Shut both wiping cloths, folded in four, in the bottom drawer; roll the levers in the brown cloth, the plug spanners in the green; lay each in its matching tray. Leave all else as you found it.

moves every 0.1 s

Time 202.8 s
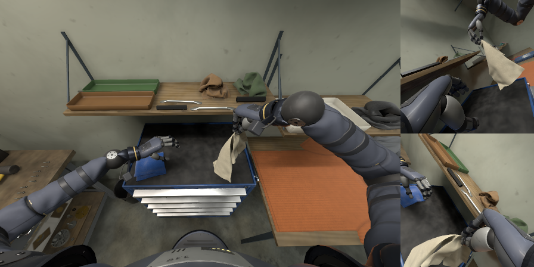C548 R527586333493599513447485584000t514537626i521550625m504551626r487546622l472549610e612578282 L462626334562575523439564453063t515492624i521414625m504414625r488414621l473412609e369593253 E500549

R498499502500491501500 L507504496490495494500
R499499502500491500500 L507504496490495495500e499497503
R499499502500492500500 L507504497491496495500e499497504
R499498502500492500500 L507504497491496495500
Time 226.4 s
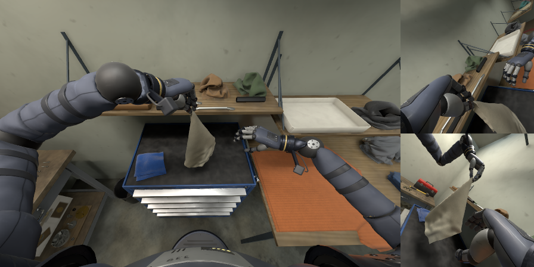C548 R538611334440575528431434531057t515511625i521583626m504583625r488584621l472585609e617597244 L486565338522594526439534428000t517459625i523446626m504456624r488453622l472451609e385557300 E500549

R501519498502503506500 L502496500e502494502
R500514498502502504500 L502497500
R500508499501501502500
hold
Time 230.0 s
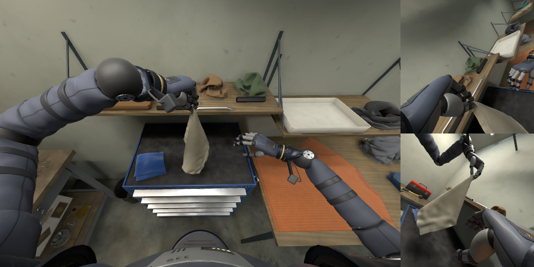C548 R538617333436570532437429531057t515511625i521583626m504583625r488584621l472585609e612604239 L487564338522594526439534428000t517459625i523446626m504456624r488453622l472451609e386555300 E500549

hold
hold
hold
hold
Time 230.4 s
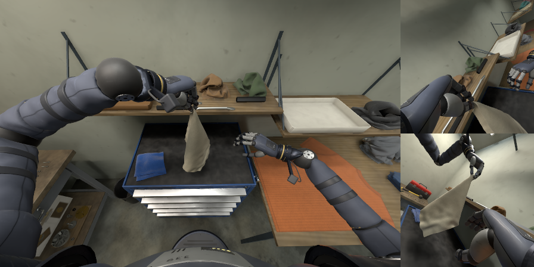C548 R538617333436570532437429531057t515511625i521583626m504583625r488584621l472585609e612604239 L487564338522594526439534428000t517459625i523446626m504456624r488453622l472451609e386555300 E500549

hold
hold
hold
hold
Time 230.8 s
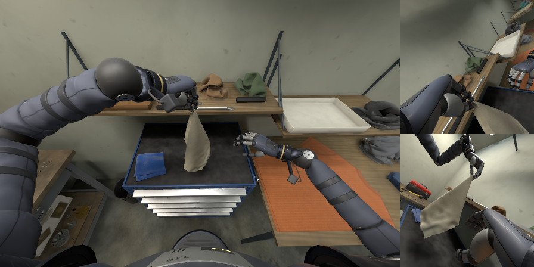C548 R538617333436570532437429531057t515511625i521583626m504583625r488584621l472585609e612604239 L487564338522594526439534428000t517459625i523446626m504456624r488453622l472451609e386555300 E500549

hold
hold
hold
hold
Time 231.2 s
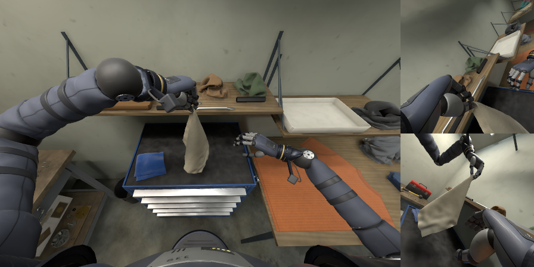C548 R538617333436570532437429531057t515511625i521583626m504583625r488584621l472585609e612604239 L487564338522594526439534428000t517459625i523446626m504456624r488453622l472451609e386555300 E500549

hold
hold
hold
hold
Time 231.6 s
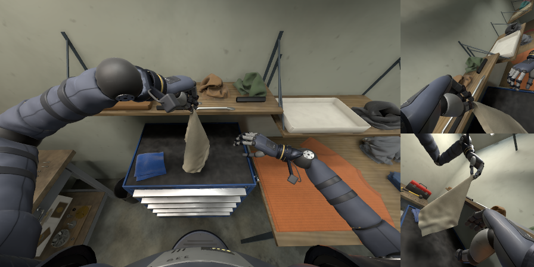C548 R538617333436570532437429531057t515511625i521583626m504583625r488584621l472585609e612604239 L487564338522594526439534428000t517459625i523446626m504456624r488453622l472451609e386555300 E500549

hold
hold
hold
hold
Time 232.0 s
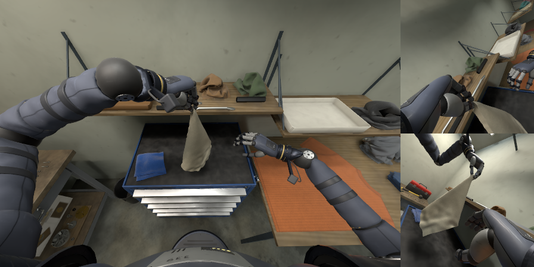C548 R538617333436570532437429531057t515511625i521583626m504583625r488584621l472585609e612604239 L487564338522594526439534428000t517459625i523446626m504456624r488453622l472451609e386555300 E500549

hold
hold
hold
hold
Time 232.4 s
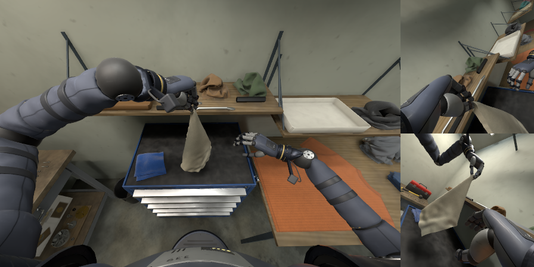C548 R538617333436570532437429531057t515511625i521583626m504583625r488584621l472585609e612604239 L487564338522594526439534428000t517459625i523446626m504456624r488453622l472451609e386555300 E500549

hold
hold
hold
hold
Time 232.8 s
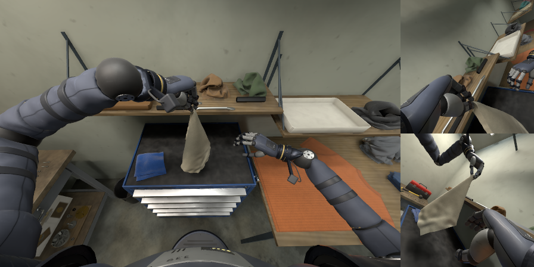C548 R538617333436570532437429531057t515511625i521583626m504583625r488584621l472585609e612604239 L487564338522594526439534428000t517459625i523446626m504456624r488453622l472451609e386555300 E500549

hold
hold
hold
hold
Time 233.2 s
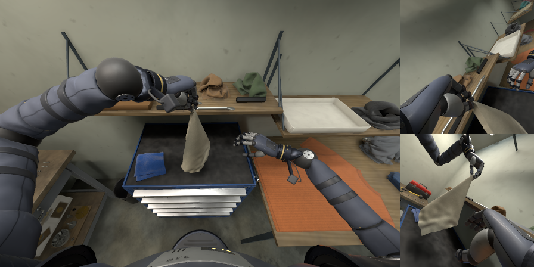C548 R538617333436570532437429531057t515511625i521583626m504583625r488584621l472585609e612604239 L487564338522594526439534428000t517459625i523446626m504456624r488453622l472451609e386555300 E500549

L500500500500502500500
L499500500500504500500
L499500500500505500500
L499499500500507500500
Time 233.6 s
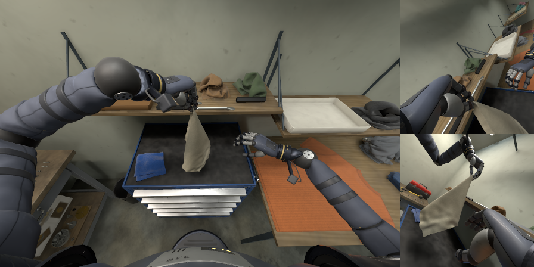C548 R538617333436570532437429531057t515511625i521583626m504583625r488584621l472585609e612604239 L487564338523594525436534431000t517459625i523446626m504456624r488453622l472451609e385556300 E500549

L499499500499509500500
L500499501500510500500
L500500501500510500500
L500500501500509501500
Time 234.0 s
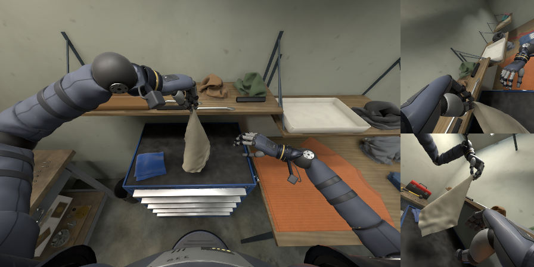C548 R538617333436570532437429531057t515511625i521583626m504583625r488584621l472585609e612604239 L487564338526594521427534441000t517459625i523446626m504456624r488453622l472451609e383557298 E500549

L500500500500510501500
L500500499500510500500
L499500500499510500500
L499500501500510500500
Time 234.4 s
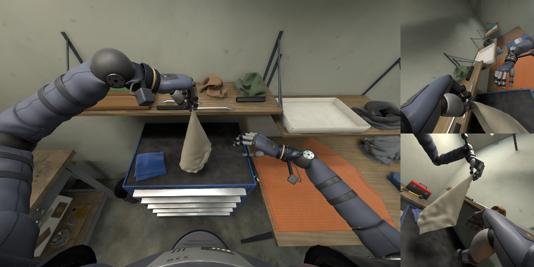C548 R538617333436570532437429531057t515511625i521583626m504583625r488584621l472585609e612604239 L487564338528594517418533452000t517459625i523446626m504456624r488453622l472451609e383558298 E500549

L500500501500510500500
L500500500500510500500
L500500500500510501500
L500500500500509501500
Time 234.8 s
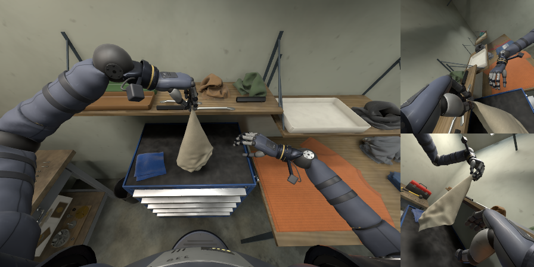C548 R538617333436570532437429531057t515511625i521583626m504583625r488584621l472585609e612604239 L487564338530595513412532465000t517459625i523446626m504456624r488453622l472451609e383559298 E500549

L500499500499509500500
L500500500499510500500
L500500500500510501500
L500500501500510501500
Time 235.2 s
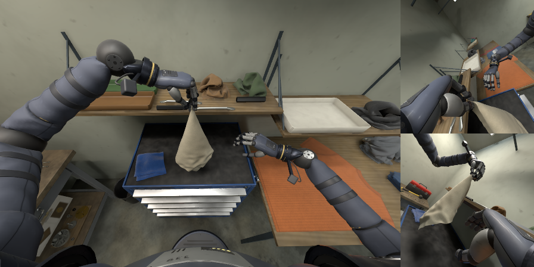C548 R538617333436570532437429531057t515511625i521583626m504583625r488584621l472585609e612604239 L487564338531595508408532478000t517459625i523446626m504456624r488453622l472451609e385560300 E500549

L500500501500510500500
L500500500500510500500
L500500500500510500500
L500499500500510501500
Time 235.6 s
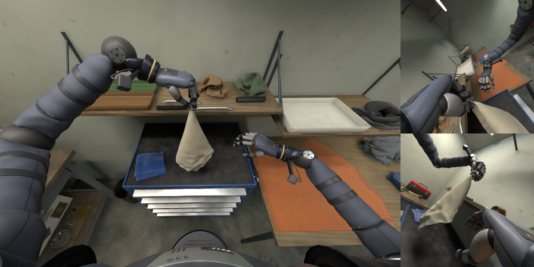C548 R538617333436570532437429531057t515511625i521583626m504583625r488584621l472585609e612604239 L487564338531595503405531492000t517459625i523446626m504456624r488453622l472451609e388562302 E500549

L500499500499510501500
L500499500500509500500
L500500500500509500500
L500500500500510501500
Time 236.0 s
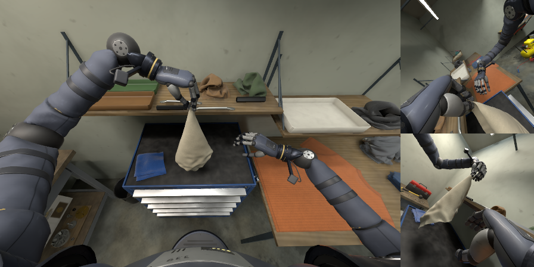C548 R538617333436570532437429531057t515511625i521583626m504583625r488584621l472585609e612604239 L487564338531595499405531506000t517459625i523446626m504456625r488453622l472451609e392563304 E500549

L500500500500510501500e510498507
L501499500500510501500
L500500501499509500500
L500500501499508500500
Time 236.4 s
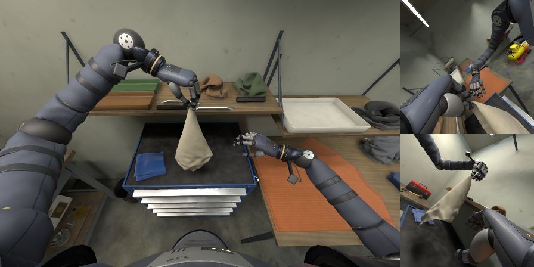C548 R538617333436570532437429531057t515511625i521583626m504583625r488584621l472585609e612604239 L487564338529595494407530520000t517459625i523446626m504456625r488453622l472451609e396562307 E500549

L500500500500506500500
L500499500500505501500
hold
L500500500500501500500
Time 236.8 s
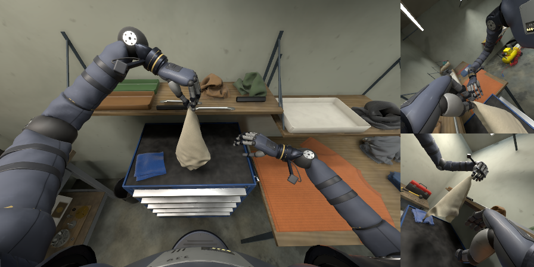C548 R538617333436570532437429531057t515511625i521583626m504583625r488584621l472585609e612604239 L487563338528596491408530526000t517459625i523446626m504456625r488453622l472451609e399562308 E500549

hold
hold
L500500499
hold
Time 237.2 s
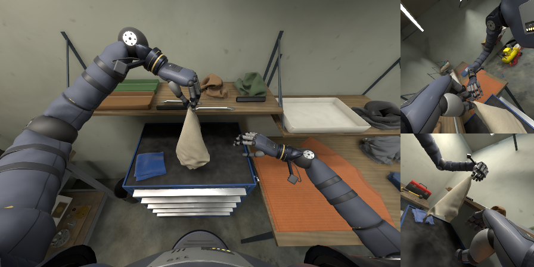C548 R538617333436570532437429531057t515511625i521583626m504583625r488584621l472585609e612604239 L487564338528595491408530526000t517459625i523446626m504456625r488453622l472451609e399562308 E500549

hold
hold
hold
hold
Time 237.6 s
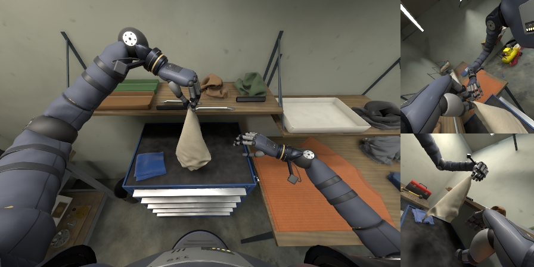C548 R538617333436570532437429531057t515511625i521583626m504583625r488584621l472585609e612604239 L487564338528595491408530526000t517459625i523446626m504456625r488453622l472451609e399562308 E500549

hold
hold
hold
hold
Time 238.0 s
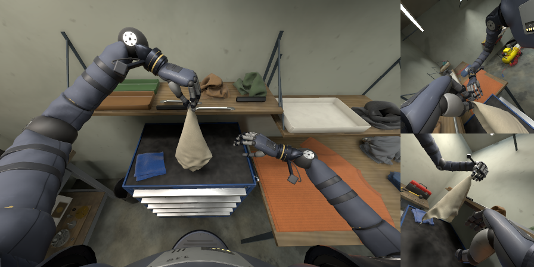C548 R538617333436570532437429531057t515511625i521583626m504583625r488584621l472585609e612604239 L487564338528595491408530526000t517459625i523446626m504456625r488453622l472451609e399562308 E500549

hold
hold
hold
hold
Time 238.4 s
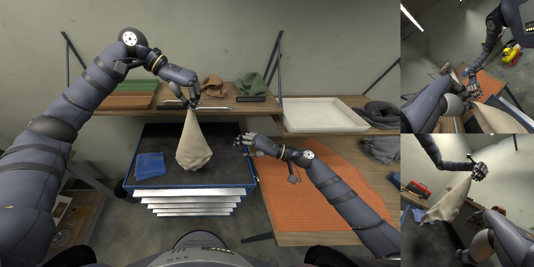C548 R538617333436570532437429531057t515511625i521583626m504583625r488584621l472585609e612604239 L487564338528595491408530526000t517459625i523446626m504456625r488453622l472451609e399562308 E500549

hold
hold
hold
hold
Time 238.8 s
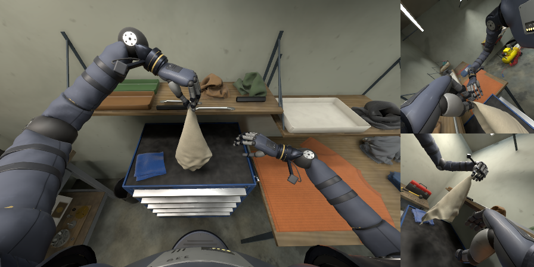C548 R538617333436570532437429531057t515511625i521583626m504583625r488584621l472585609e612604239 L487564338528595491408530526000t517459625i523446626m504456625r488453622l472451609e399562308 E500549

hold
hold
hold
hold
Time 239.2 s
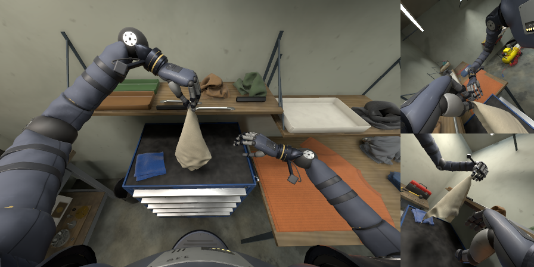C548 R538617333436570532437429531057t515511625i521583626m504583625r488584621l472585609e612604239 L487564338528595491408530526000t517459625i523446626m504456625r488453622l472451609e399562308 E500549

hold
hold
hold
hold
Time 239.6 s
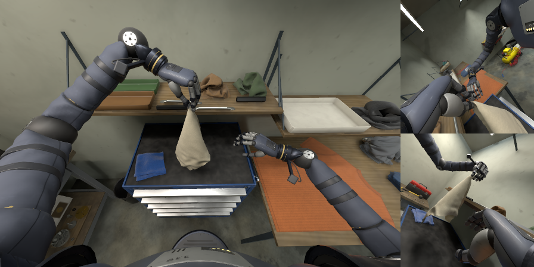C548 R538617333436570532437429531057t515511625i521583626m504583625r488584621l472585609e612604239 L487564338528595491408530526000t517459625i523446626m504456625r488453622l472451609e399562308 E500549

hold
hold
hold
hold
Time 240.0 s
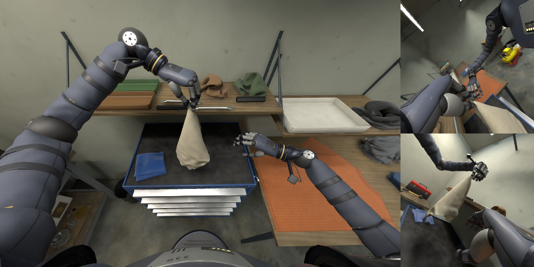C548 R538617333436570532437429531057t515511625i521583626m504583625r488584621l472585609e612604239 L487564338528595491408530526000t517459625i523446626m504456625r488453622l472451609e399562308 E500549

R499500500498500501500e503496501
R498500500497501501500e503496503 L499500499500501500500
R497500501495501501500 L497500497501502501500
R496499501494500502500 L496500496501503501500
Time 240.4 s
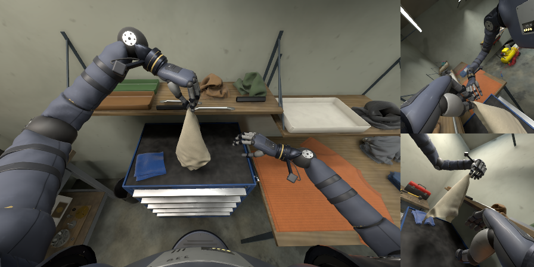C548 R537617333435571529439429536057t515511625i521583626m504583625r488584621l472585609e613603240 L486564337527596492409529529000t517459625i523446626m504456625r488453622l472451609e398562308 E500549

R496499501493500503500 L496499496500503501500
R496499501492501503500 L496499497500503501500
R496499502492501503500 L496499497501503501500
R495500501492500503500 L496499497501504500500
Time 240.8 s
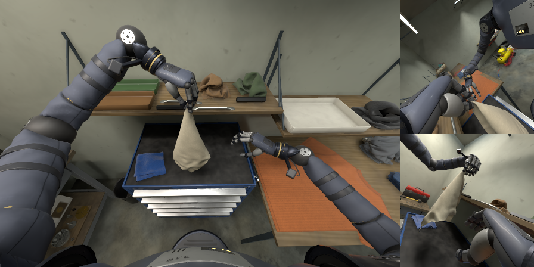C548 R535617333432570521442431544057t515511625i521583626m504583625r488584621l472585609e614602242 L485563336526596491410527533000t517459625i523446626m504456625r488453622l472451609e398562308 E500549

R495500501492500503500 L496499496500504500500
R495500502492501502500 L496499496500503501500
R495500502492501502500 L496499497501503501500
R496500501492501503500 L496499497501504501500
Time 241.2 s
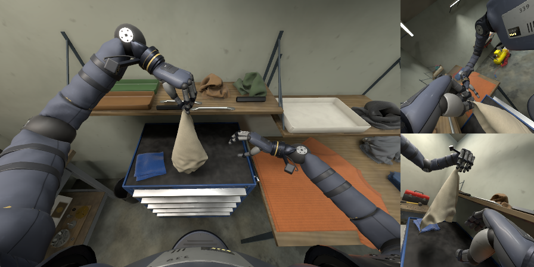C548 R533617334430570514445435552057t515511625i521583626m504583625r488584621l472585609e614601245 L483563335525596491411527537000t517459625i523446626m504456625r488453622l472451609e398561308 E500549

R496500501492501503500 L495499496500504501500e499496500
R495500501492500503500 L496499496500503501500e497495499
R495500501492500503500 L496500496500503501500
R495500500492501503500 L496500496500504501500
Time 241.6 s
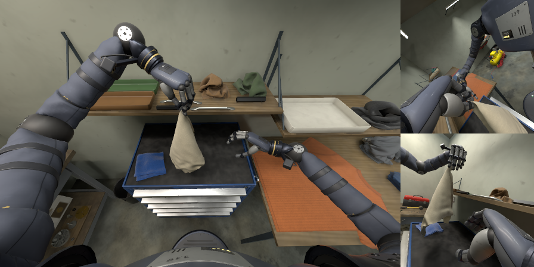C548 R531617334426568505449440561057t515511625i521583626m504583625r488584621l472585609e614601248 L481563333523597489413525543000t517459625i523446626m504456625r488453622l472451609e397560308 E500549

R496500501492501503500 L496499496501504501500
R496500501492500503500 L496499496501503501500
R495500501492500503500 L496499496500503501500
R495500501492501503500e502496507 L496500497500504501500
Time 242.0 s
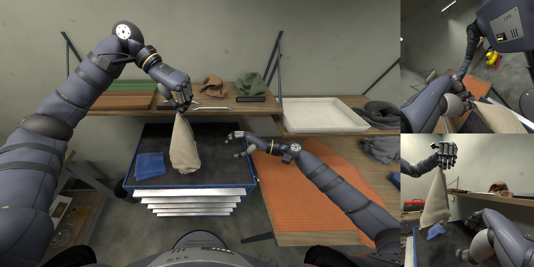C548 R528617334423564497452445568057t515511625i521583626m504583625r488584621l472585609e613600250 L479563331521597489415524547000t517459625i523446626m504456625r488453622l472451609e397560308 E500549

R495501501492501502500e502496506 L496500497501504500500
R495500502492501502500e500498506 L496500496501503501500
R495500501492500503500e499499505 L495499496500503501500
R495500501492500503500 L496499496500503501500
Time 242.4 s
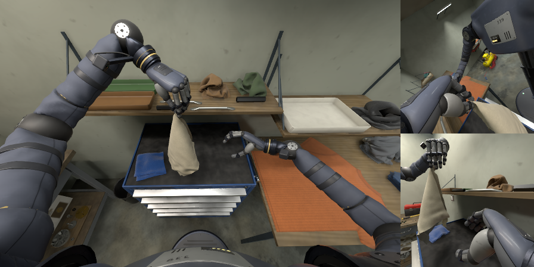C548 R526617335421560490454452575057t515511625i521583626m504583625r488584621l472585609e614599253 L477563330519597489417522552000t517459625i523446626m504456625r488453622l472451609e397560308 E500549

R495500501492501503500 L496499496500504501500
R495500501492501503500 L496500496501504501500
R495500501492501503500 L496500497501503501500
R495500501492500503500 L496499496500503501500
